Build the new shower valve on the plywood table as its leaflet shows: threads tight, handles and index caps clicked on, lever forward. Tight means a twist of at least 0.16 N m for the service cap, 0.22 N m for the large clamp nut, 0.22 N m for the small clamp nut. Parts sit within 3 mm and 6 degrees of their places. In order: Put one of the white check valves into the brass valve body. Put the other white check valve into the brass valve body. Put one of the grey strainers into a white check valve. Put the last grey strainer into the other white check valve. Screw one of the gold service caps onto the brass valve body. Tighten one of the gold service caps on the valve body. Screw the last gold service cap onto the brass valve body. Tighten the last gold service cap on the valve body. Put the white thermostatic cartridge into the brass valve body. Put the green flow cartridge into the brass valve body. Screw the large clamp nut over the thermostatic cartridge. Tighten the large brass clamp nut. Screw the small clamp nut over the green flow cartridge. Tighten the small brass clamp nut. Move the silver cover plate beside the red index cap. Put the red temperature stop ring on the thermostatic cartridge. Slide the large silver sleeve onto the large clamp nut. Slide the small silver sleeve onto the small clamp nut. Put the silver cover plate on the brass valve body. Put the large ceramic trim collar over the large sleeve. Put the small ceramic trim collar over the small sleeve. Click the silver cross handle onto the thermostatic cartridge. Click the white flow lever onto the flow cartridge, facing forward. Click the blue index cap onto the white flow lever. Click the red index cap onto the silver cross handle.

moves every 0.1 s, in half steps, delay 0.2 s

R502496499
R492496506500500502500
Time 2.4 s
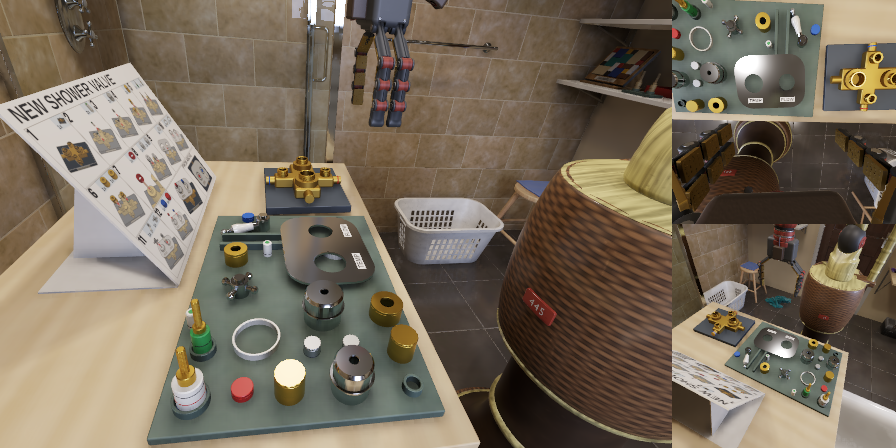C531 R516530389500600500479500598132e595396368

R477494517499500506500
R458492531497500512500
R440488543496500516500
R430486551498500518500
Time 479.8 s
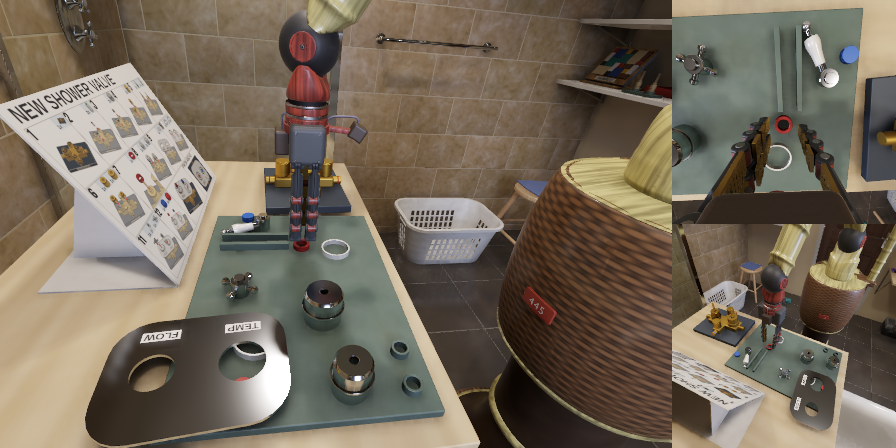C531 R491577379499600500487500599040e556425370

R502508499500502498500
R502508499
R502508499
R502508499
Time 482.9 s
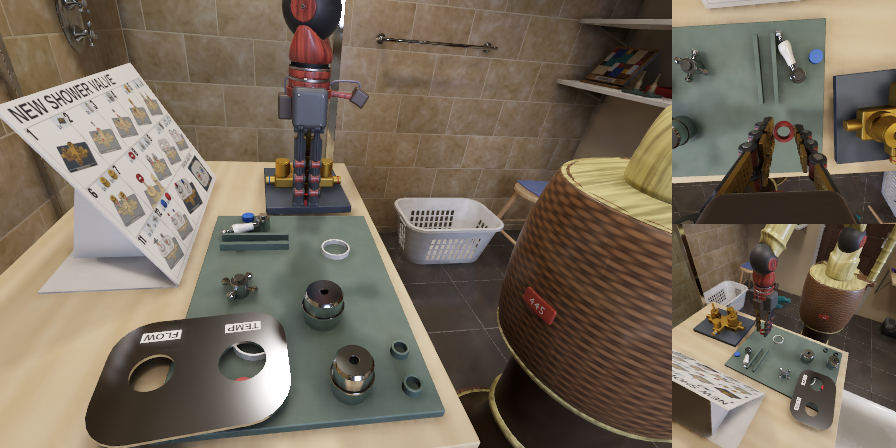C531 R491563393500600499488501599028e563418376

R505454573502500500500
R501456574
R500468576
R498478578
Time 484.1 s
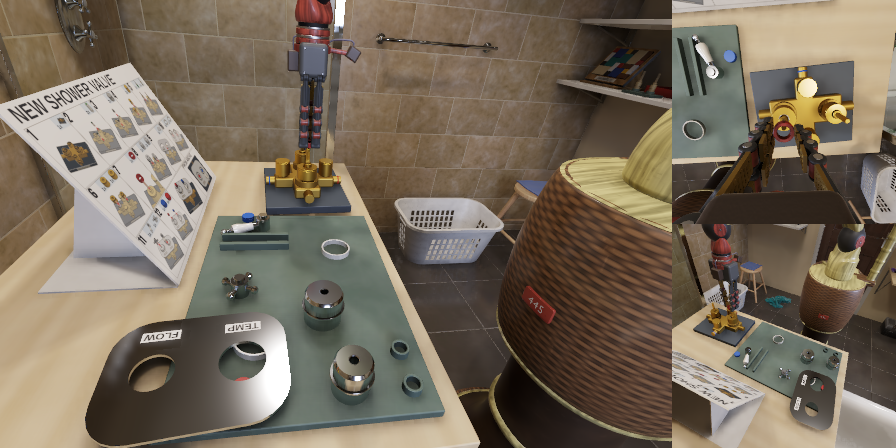C531 R490553432500600500487500599028e564420393

hold
hold
hold
R502496499
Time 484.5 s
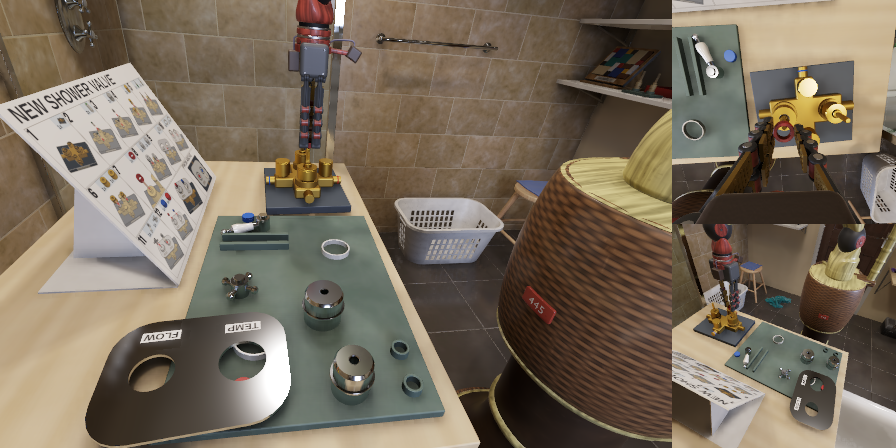C531 R490553432500600500487500599028e564420393

hold
R502502499
R502510499
R500518500
R500522500
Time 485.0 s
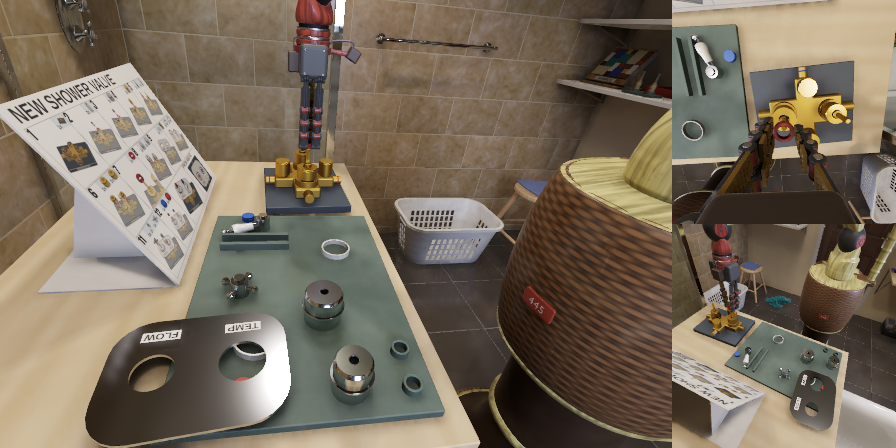C531 R490554432500600500487500599028e564420393

R500526498
R500526498
R502520499
R502512499
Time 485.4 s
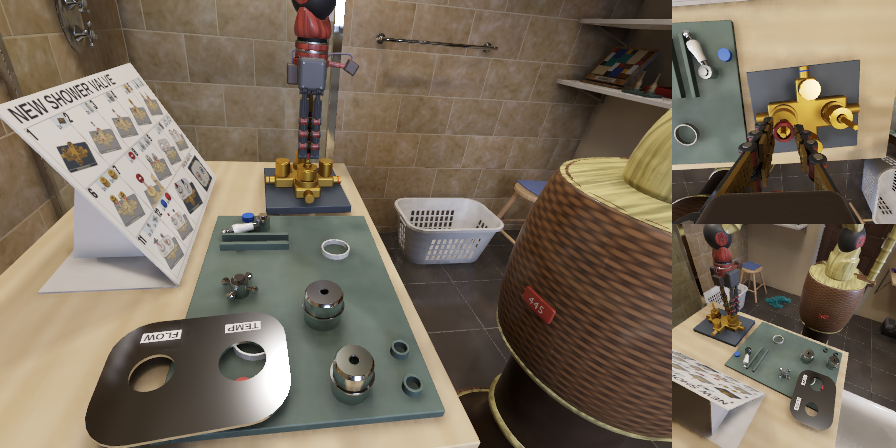C531 R490561432500600500487500599028e561424394

R502504499
hold
hold
hold
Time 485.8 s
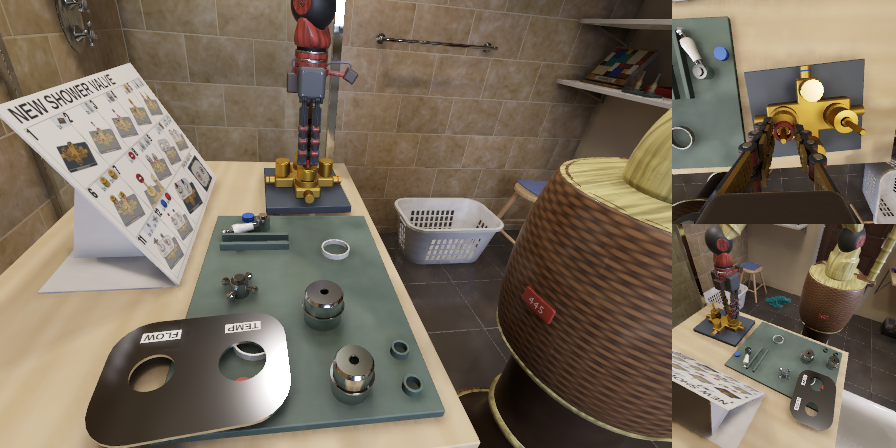C531 R490563432500600500487500599028e561425395

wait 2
R504498499
hold
R502500499
R500502498
R502502499
R502500499
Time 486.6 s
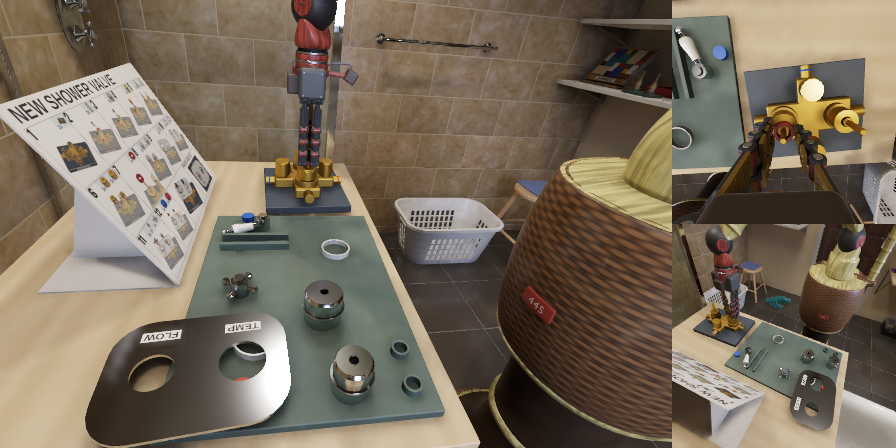C531 R490564432500600500487500599028e561425395

R502500499
R502502499
R502502499
R502500499
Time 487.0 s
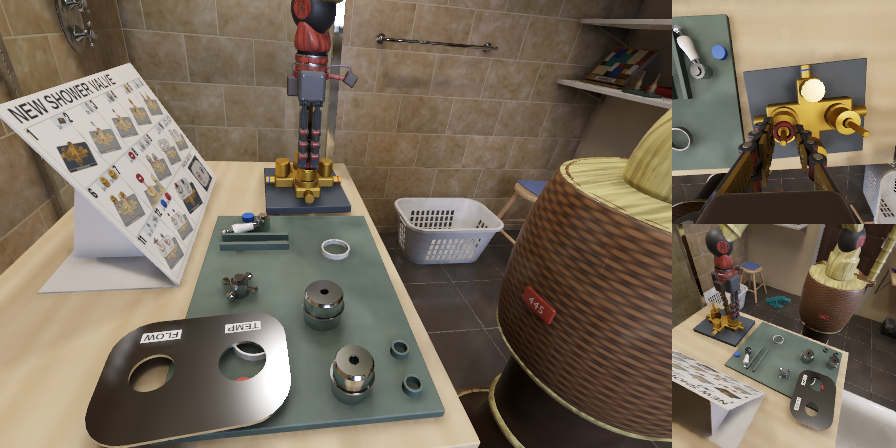C531 R490565432500600500487500599028e560426395

R502500499
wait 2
R502498499
R502498499498500500514
R502498499500500500512
hold
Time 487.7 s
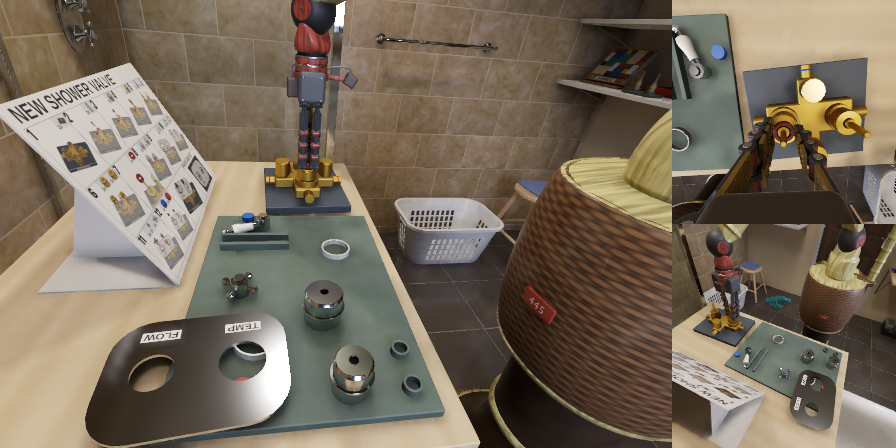C531 R490565432500600500487500599028e560426395

hold
hold
hold
hold
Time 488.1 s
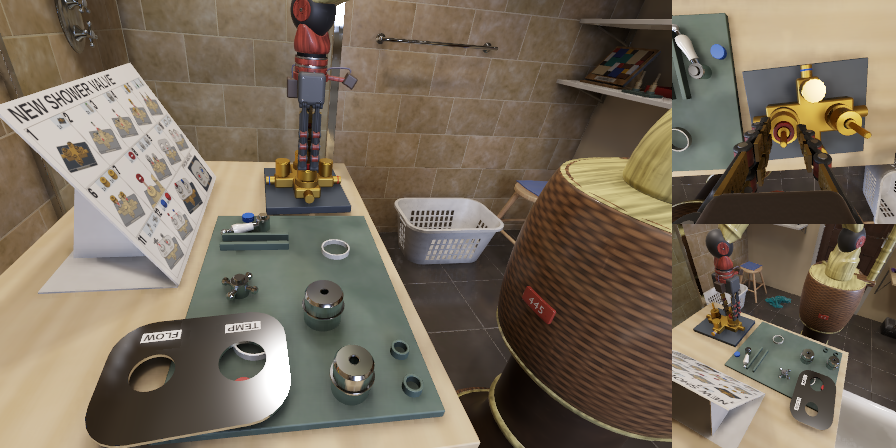C531 R490565432500600500487500599040e560426395

hold
R502474499
R503452497500500502504
R504432491
R508432477498500500507
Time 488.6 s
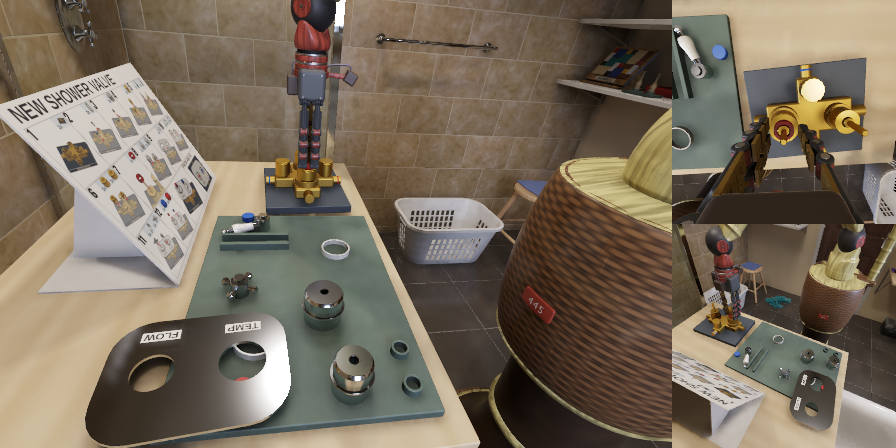C531 R490562432500600500487500599040e560425395

R507452452
R510478426500498498509
R512496408500496498500
R511500402500496500505
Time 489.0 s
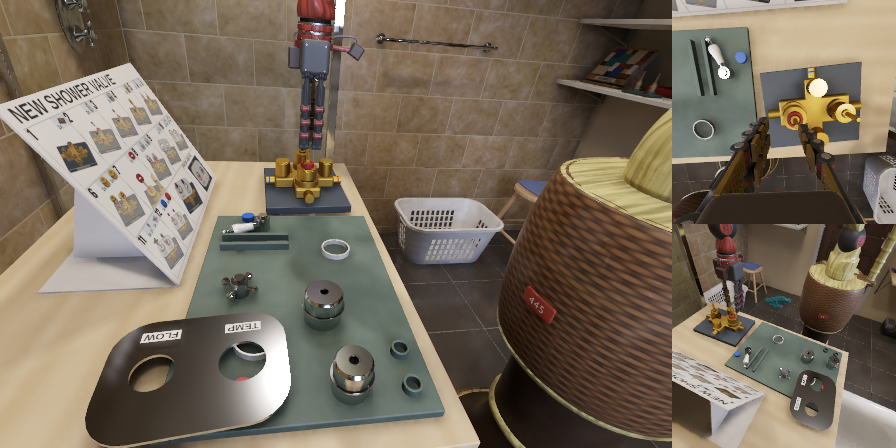C531 R491551425499600500487500599044e566418390

R514504400
R513502402498498500503
R515502403498496500500
R515504403
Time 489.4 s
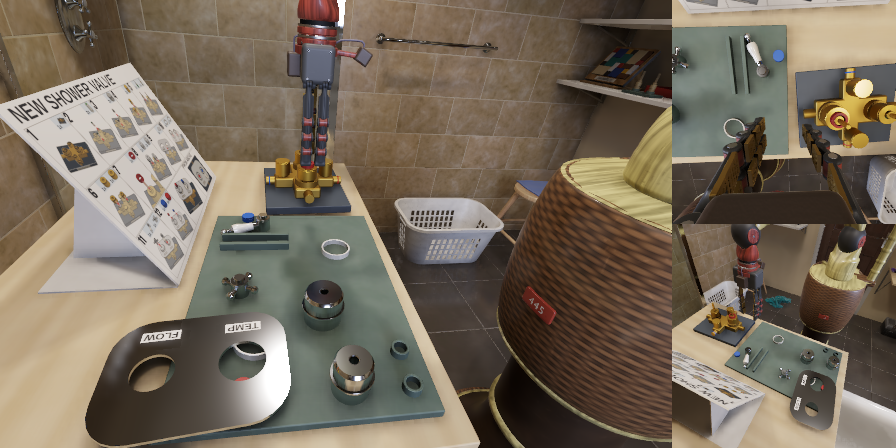C531 R493552402500600501485499599055e568413378

R513504402498496500503
R511502402498496500505
R513502402
R513502402498498501503
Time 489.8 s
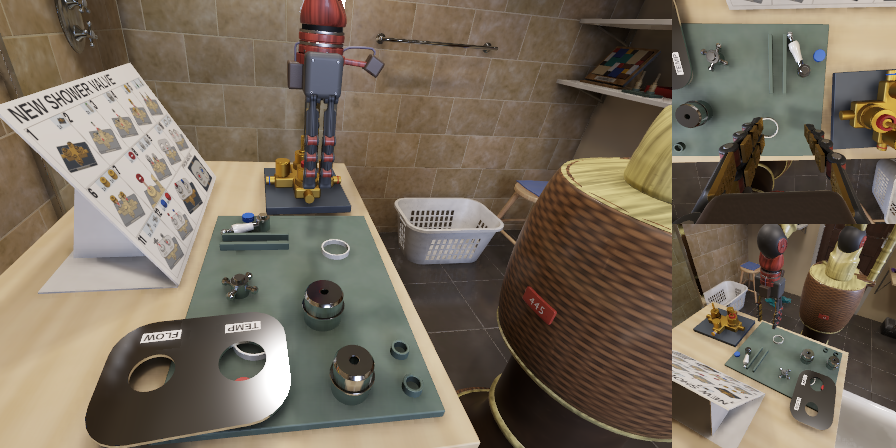C531 R496554383500600501482499598060e570411370

R513504402498496501500
R513506404
R510510408498498500500
R511520412498498500500
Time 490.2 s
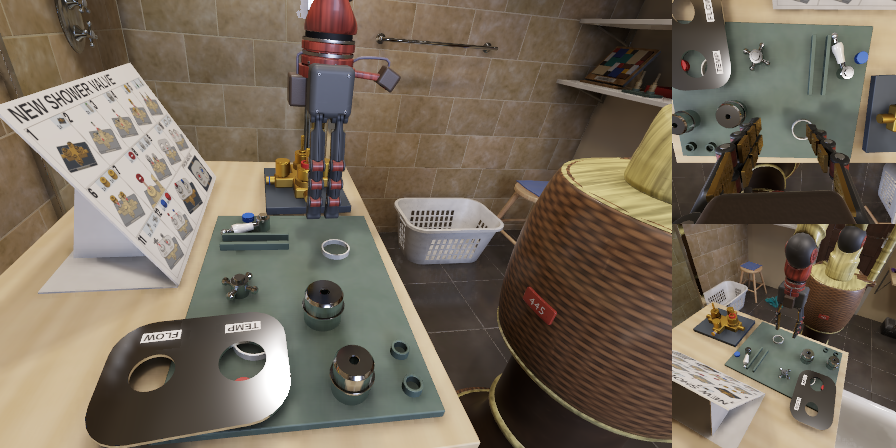C531 R498555362499600500480499598063e571410361

R515536419
R517550430498498500505
R515548446
R509534463
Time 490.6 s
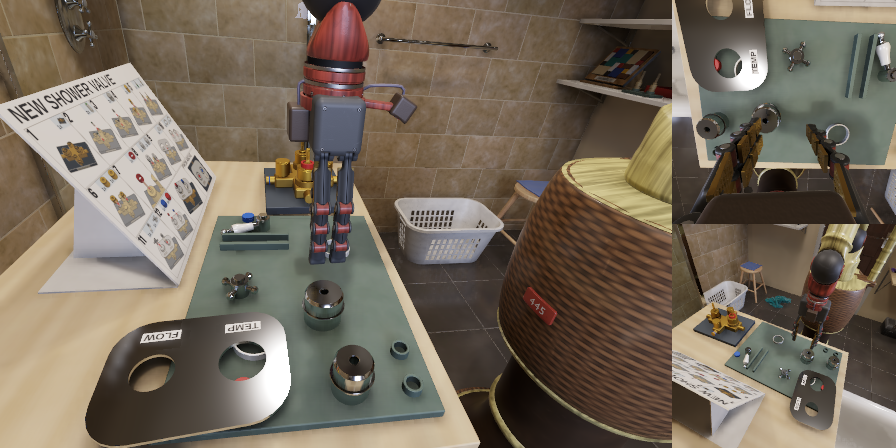C531 R501561344500600501479499598063e570412352

R504516483
hold
hold
hold
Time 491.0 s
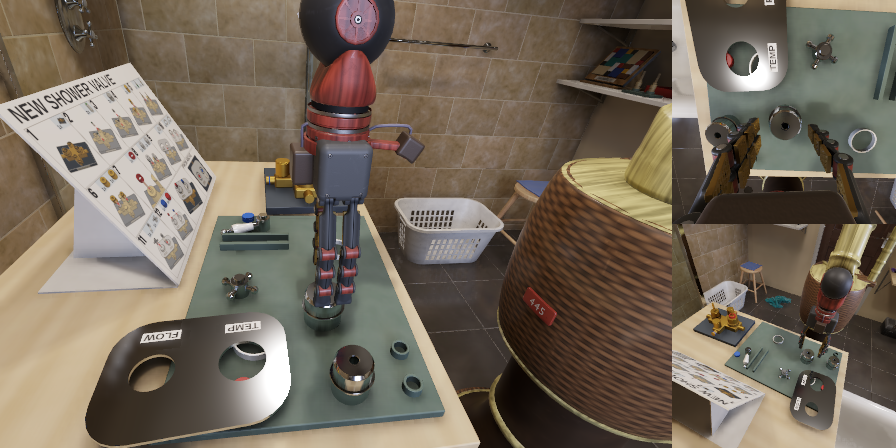C531 R502568336500600500478500598068e566416347

R501498502
hold
R502498500500500500503
hold
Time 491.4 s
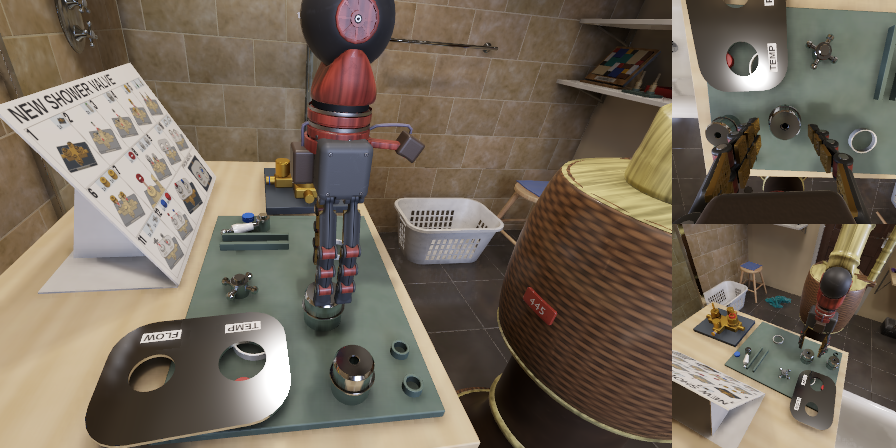C531 R502568337500600500478500598068e566416348

R501496502
hold
R501496502498500501503
R502498500498500501495
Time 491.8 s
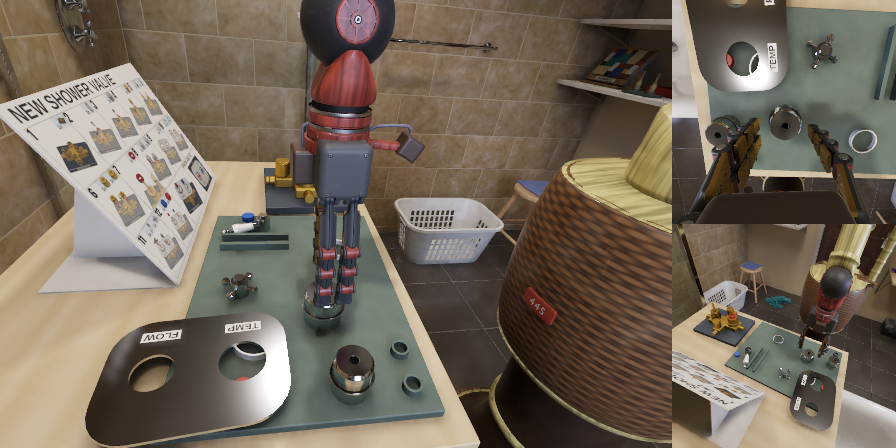C531 R502568337500600500478500598069e566416348

R501498502500500500500
hold
R501496502500500500505
R502496500500500500514
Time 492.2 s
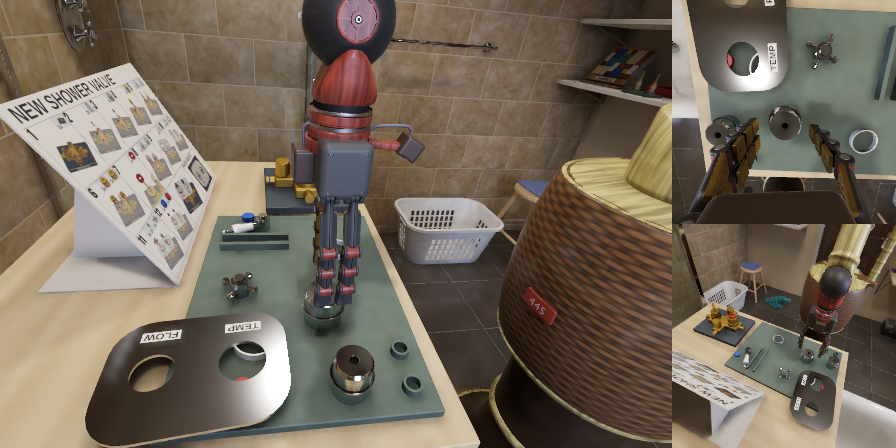C531 R502568337500600499479500598066e566416348

R501500502
R501508502
R501518504500500500496
R501526504
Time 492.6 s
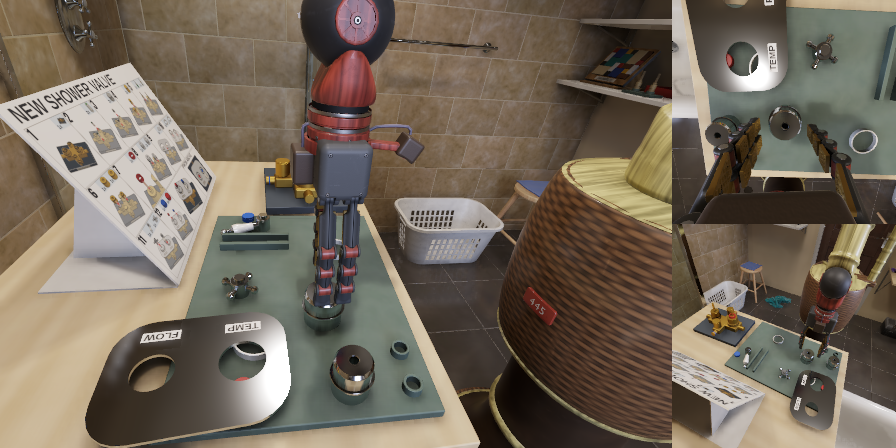C531 R502569337500600500479500598066e565417348

R501528502
R502522500
R502512500
hold
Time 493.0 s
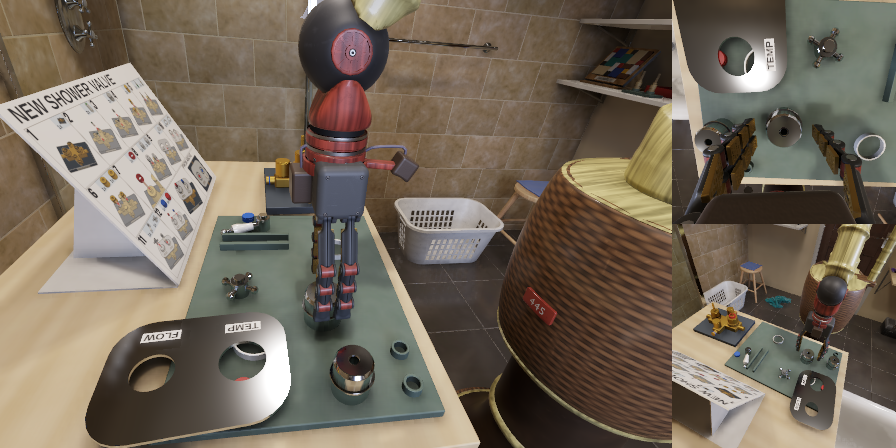C531 R502575337500600500479500598080e563419347

hold
hold
hold
hold
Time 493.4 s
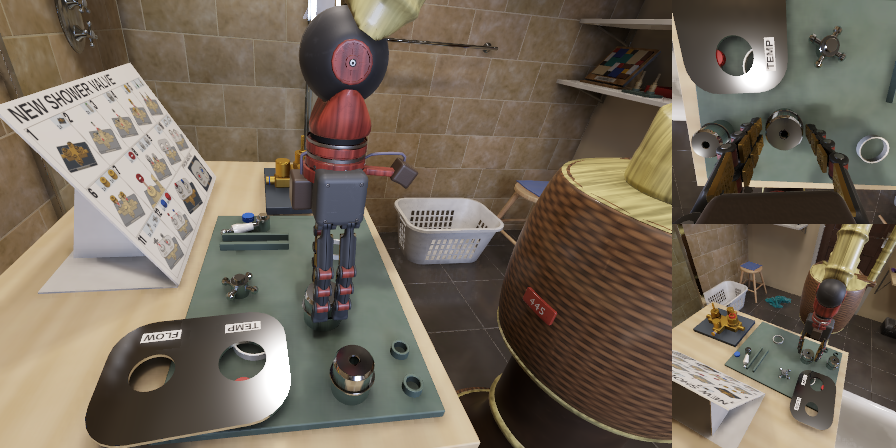C531 R502576337500600500479500598062e562421347

hold
R501498504
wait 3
R501496502500502500483
hold
hold
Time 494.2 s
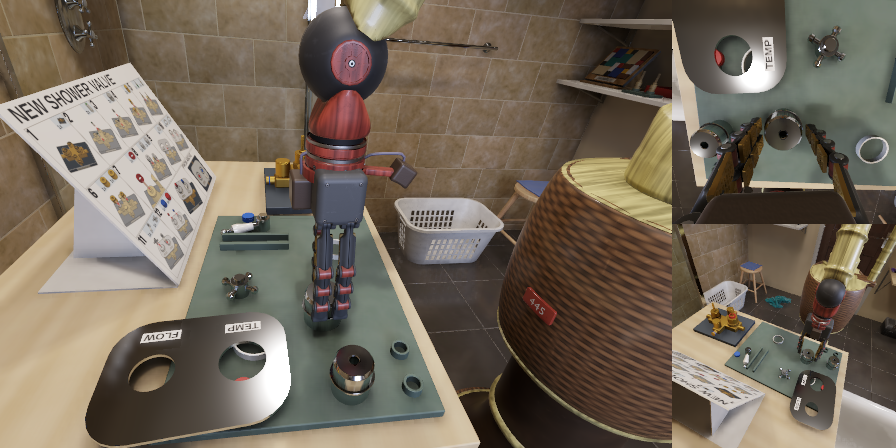C531 R502576337500600500479500598062e561421347

hold
hold
hold
hold
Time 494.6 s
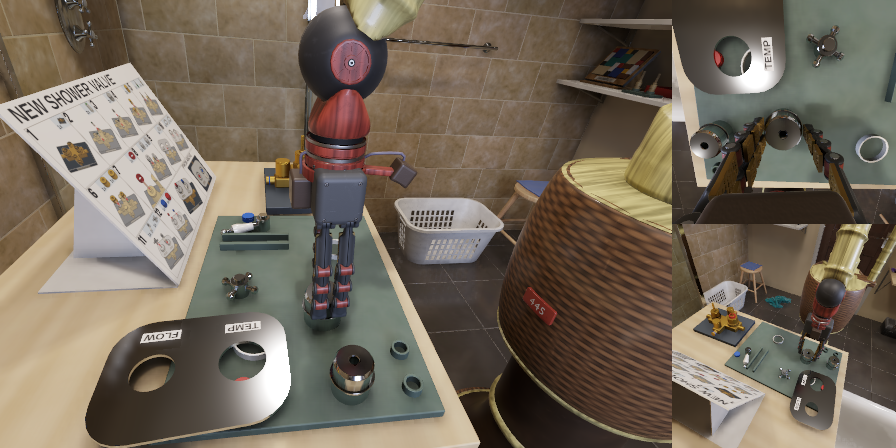C531 R502576337500600500479500598052e561421347

hold
hold
hold
R502478500
R504456501
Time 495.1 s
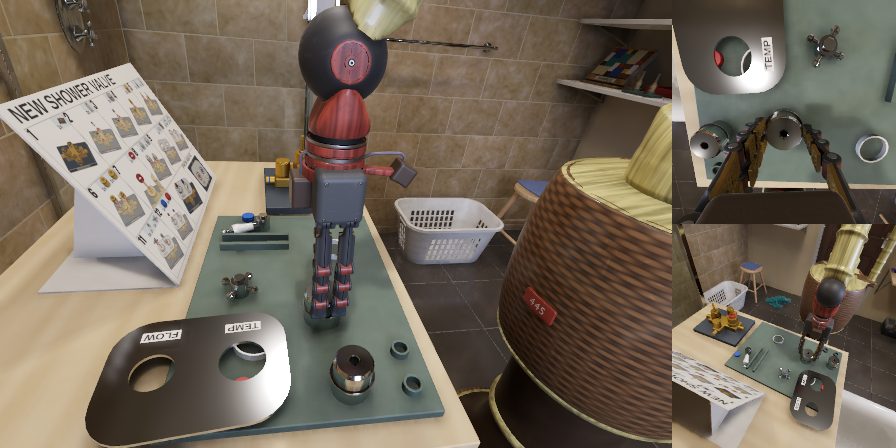C531 R502576337500600500479500598051e561421347

R501432502
R502422511
R497428528
R494446550
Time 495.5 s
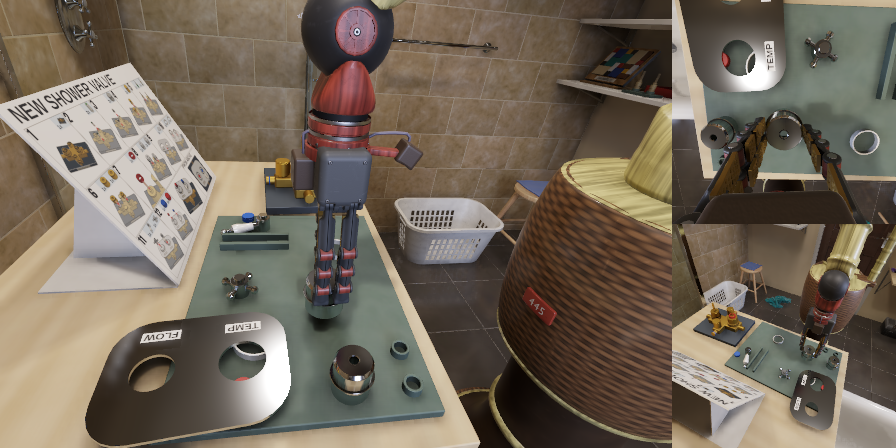C531 R502568337500600500479500598051e566416348

R491462570
R490472584502502500500
R491476588
R491476588502502500500
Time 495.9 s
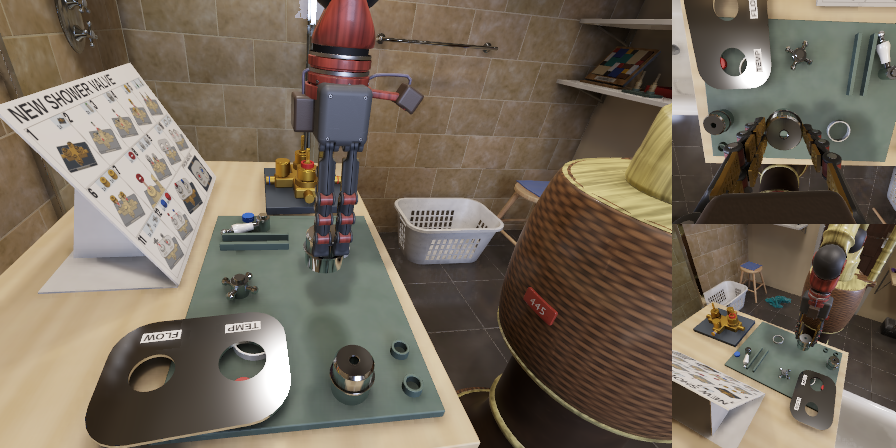C531 R501556349500600499479501598051e573409356

R491476588
R491478588
R491478588502502499500
R491478588
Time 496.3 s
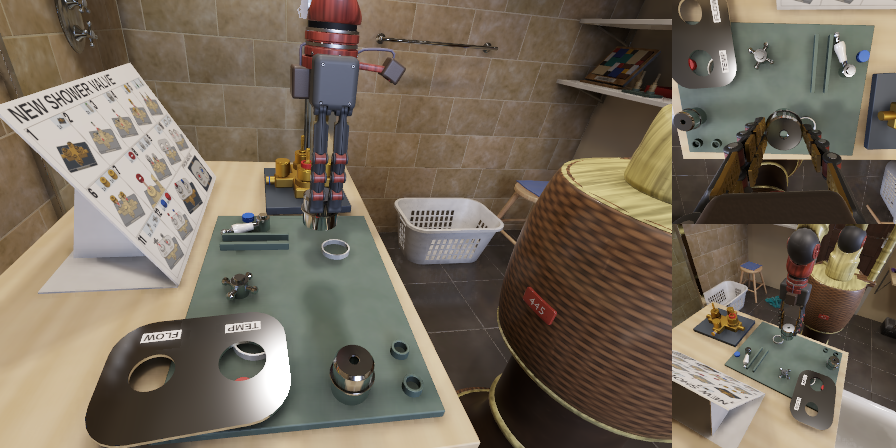C531 R498551368500600499481501598051e573408364

R489476588502502500500
R491476588
R491476586502502500500
R492480584
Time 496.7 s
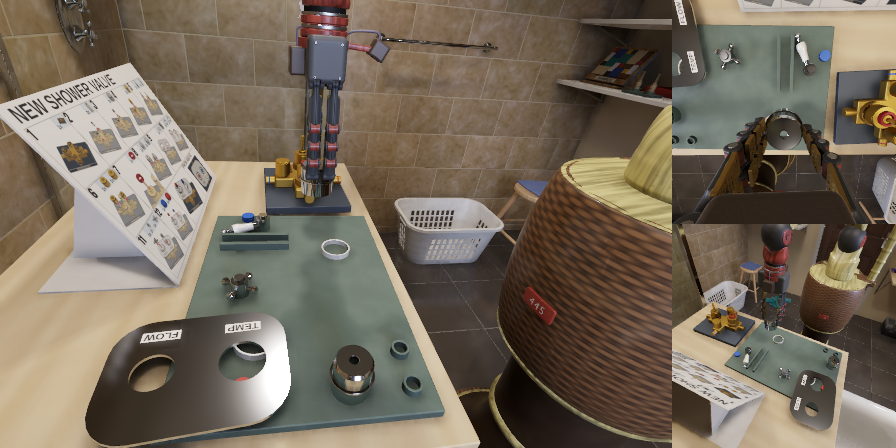C531 R496548385500600499482501598051e573408370

R489480586502502500500
R491482586
R491486586
R489490586
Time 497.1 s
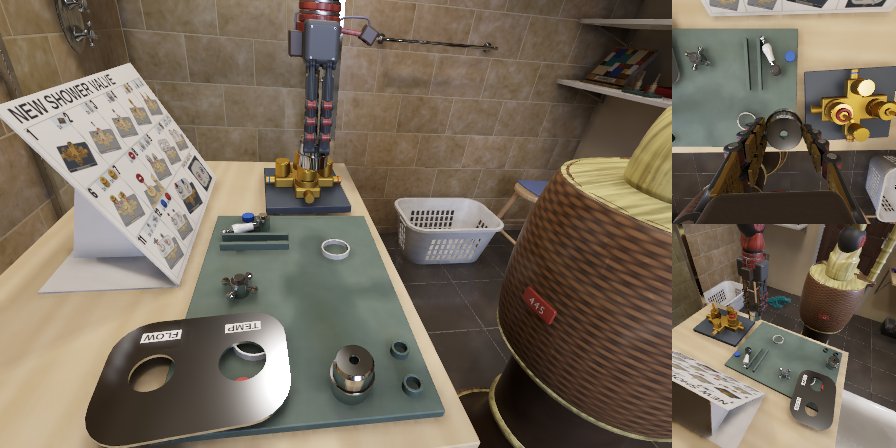C531 R494544404500600499483501599051e572410378

R490492584
R493496581
R496504561
R498510534
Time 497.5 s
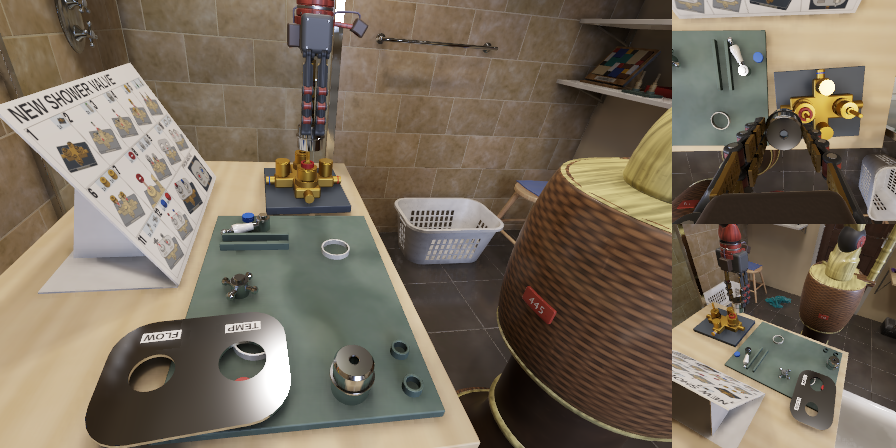C531 R491542425500600499483501599051e569414389

R499506512
R502498500
hold
hold
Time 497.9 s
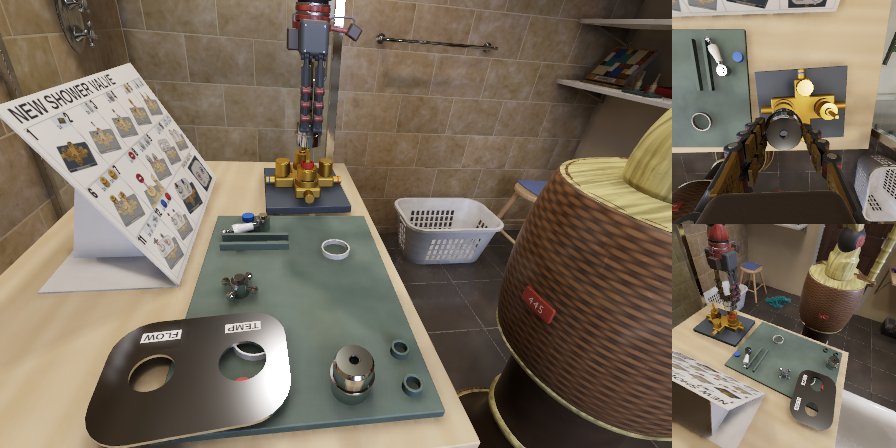C531 R490544433500600500483500599051e567416391

hold
hold
hold
R503496497
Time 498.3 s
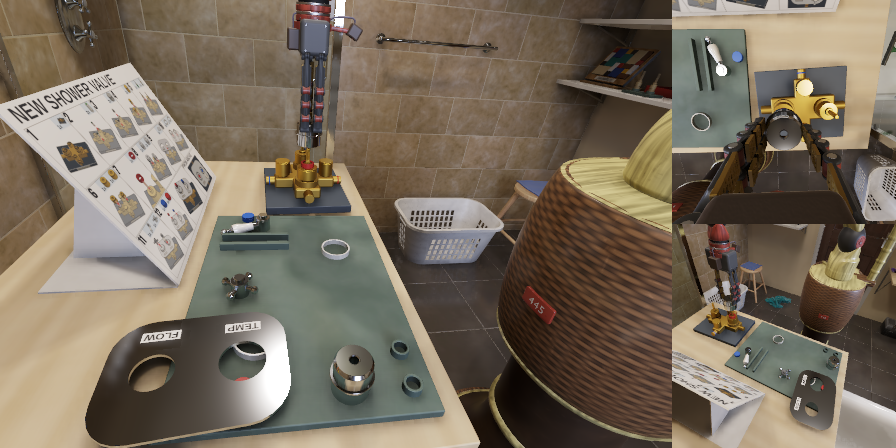C531 R490544432500600500483500599051e567416391

R503496495
hold
hold
hold
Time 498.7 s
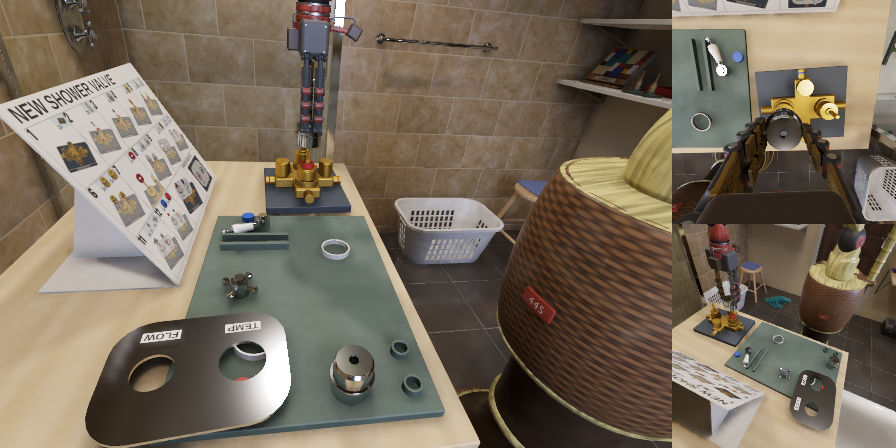C531 R490544432500600500483500599051e567416391

R502502499
R502512499500502500500
R500522498
R500530498500502502500
R500532498
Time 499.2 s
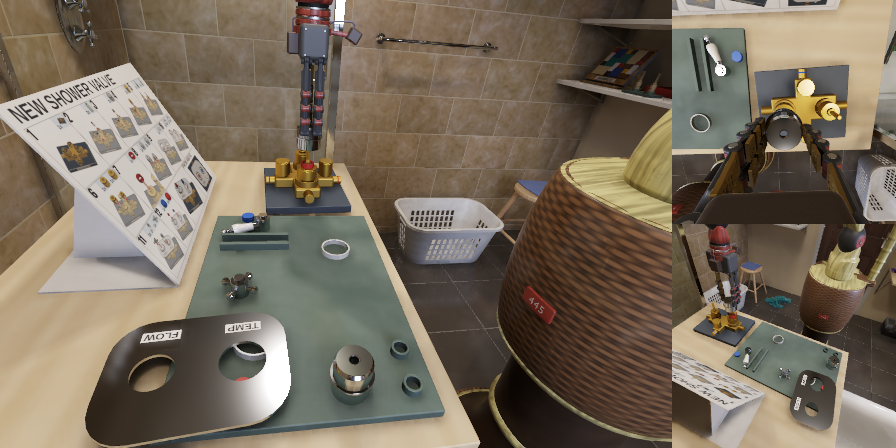C531 R490547432500600500484500599051e566418392

R502530500
R502524500
R502518499
hold
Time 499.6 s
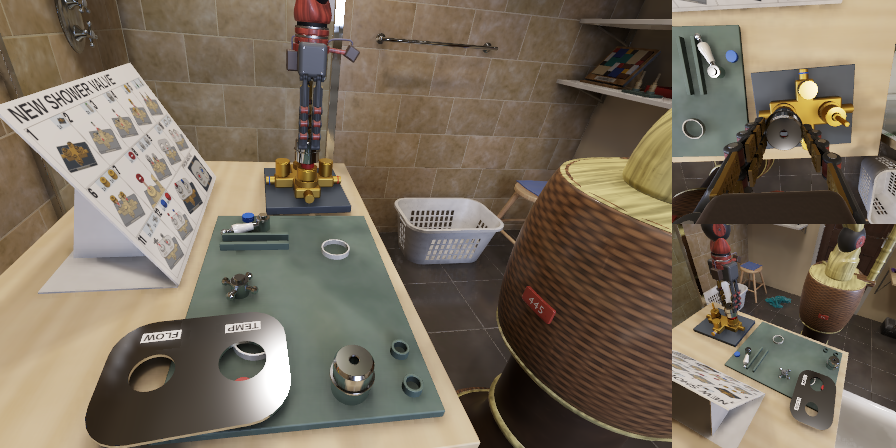C531 R489555432500600500485500599051e563421393

hold
R502494499
hold
hold
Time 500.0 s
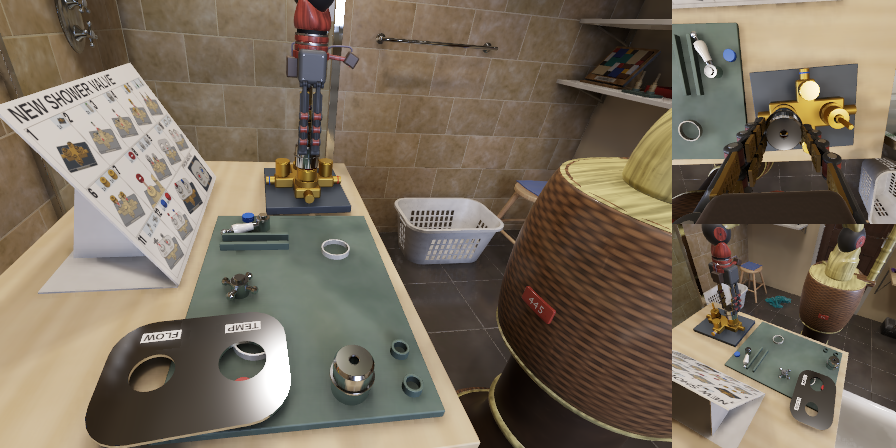C531 R489556432500600500485500599051e563421394

hold
R504496499
R504498499
R504500499
R502502499
R502502499
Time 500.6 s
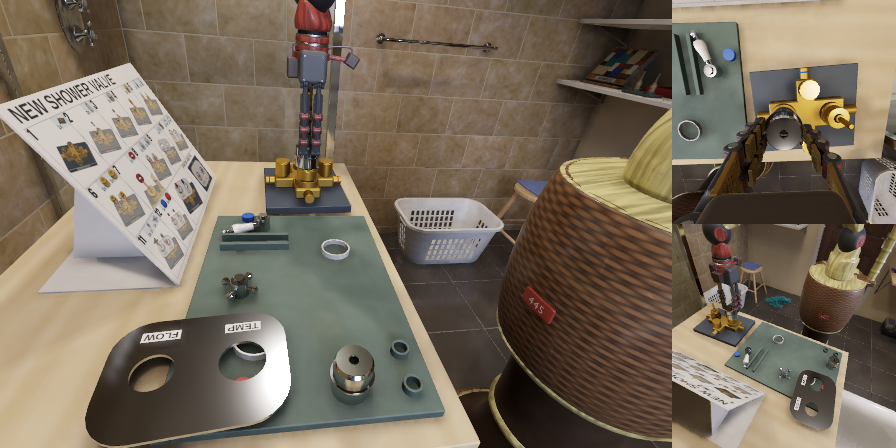C531 R490556432500600500485500599051e563421394

R502502499
R502502499
R502504499
R502502499
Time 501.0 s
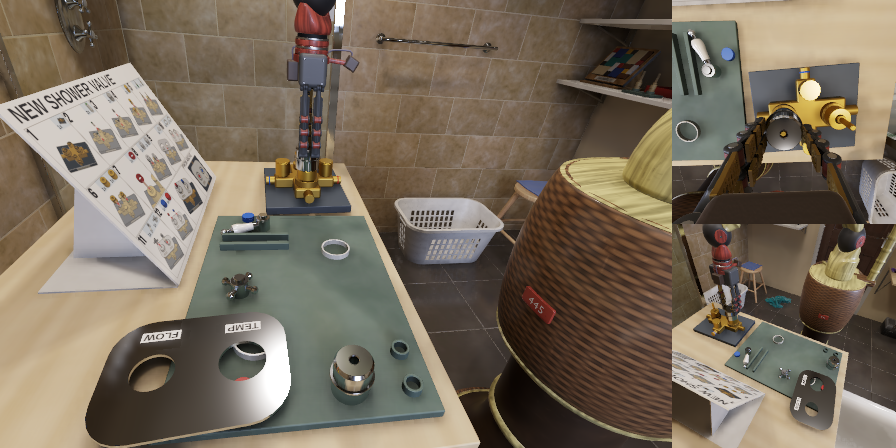C531 R490558432500600500485500599051e562422394

R502502499
R502502499
R502504499
R502502499
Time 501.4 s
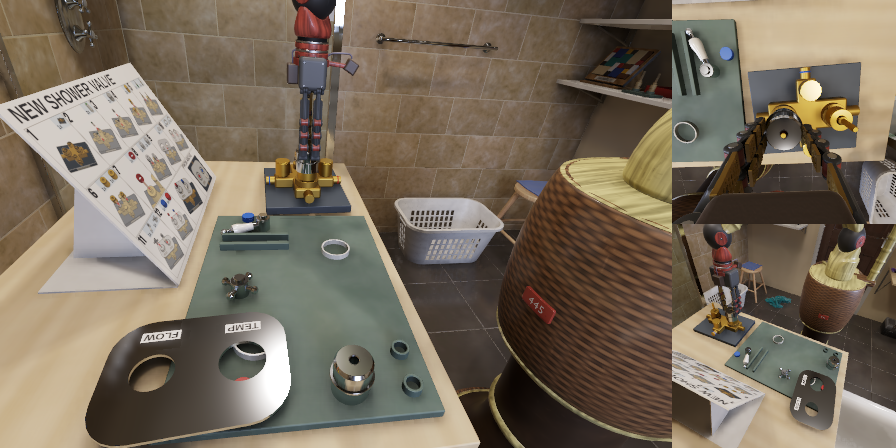C531 R490559432500600500485500599051e562423394

R502502499
R502502499
R502504499
R502502499
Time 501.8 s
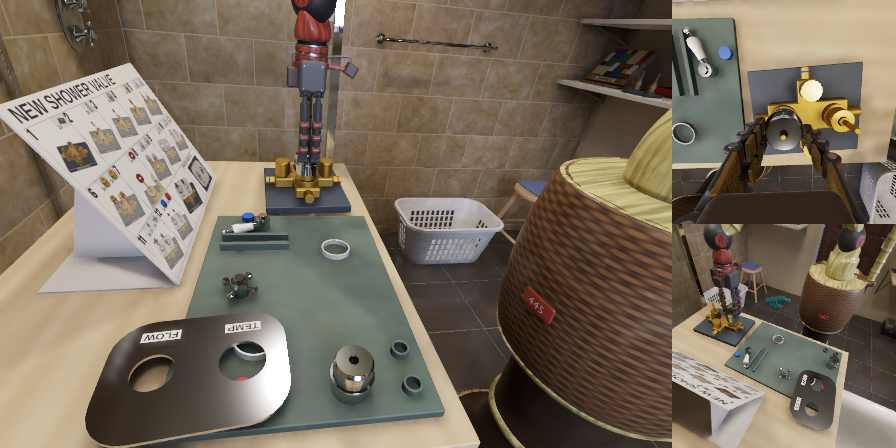C531 R490561432500600500485500599051e561424395

R503502497
R503502497
R502502499
R502502499
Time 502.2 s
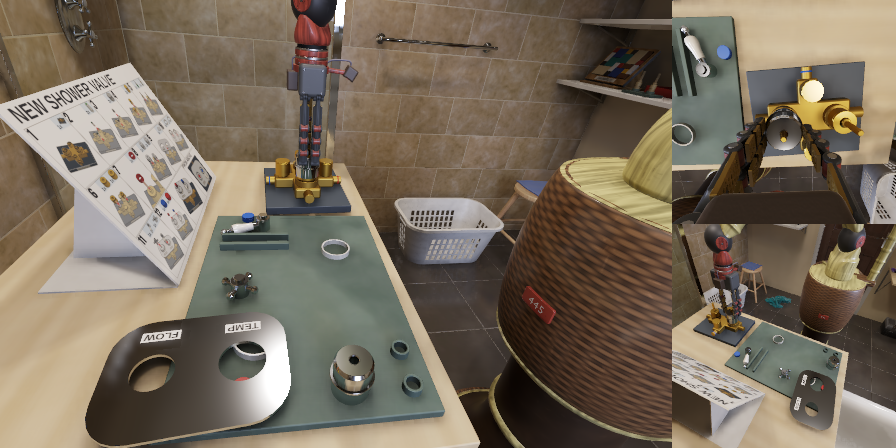C531 R490562432500600500485500599051e561424395

R502502499
R502502499
R502502499
R502502499
